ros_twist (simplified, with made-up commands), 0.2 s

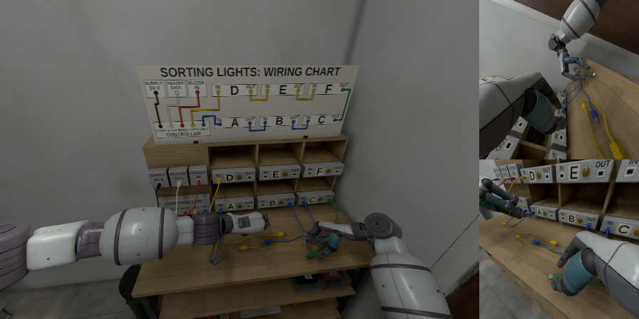R 600 -300 42, -24 49 -84, 91 40 -3, 16, tips 21 33 153, 23 83 155, 9 54 93. L 647 -77 127, 62 -32 -72, 2 92 -40, 11, tips 22 -36 153, 24 -80 155, 9 -55 93. Base. Head 0 29. Camera 156 0 695, 88 0 -48, 0 -100 0

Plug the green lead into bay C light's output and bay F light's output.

right_twist: {linear: {x: 0.002, y: 0.006, z: -0.016}, angular: {x: 0.00, y: 0.03, z: 0.45}}
right_gripper: {position: 0.016}
right_thumb: {thumb_x: 0.000, thumb_y: 0.000, thumb_z: 0.000}
right_index: {index_x: 0.000, index_y: 0.000, index_z: 0.000}
right_middle: {middle_x: 0.000, middle_y: 0.000, middle_z: 0.000}
left_twist: {linear: {x: 0.000, y: 0.000, z: 0.000}, angular: {x: 0.00, y: 0.00, z: 0.00}}
left_gripper: {position: 0.011}
left_thumb: {thumb_x: 0.000, thumb_y: 0.000, thumb_z: 0.000}
left_index: {index_x: 0.000, index_y: 0.000, index_z: 0.000}
left_middle: {middle_x: 0.000, middle_y: 0.000, middle_z: 0.000}
cmd_vel: {linear: {x: 0.000, y: 0.000}, angular: {z: 0.00}}
head: {pan: 0.00, tilt: 0.00}
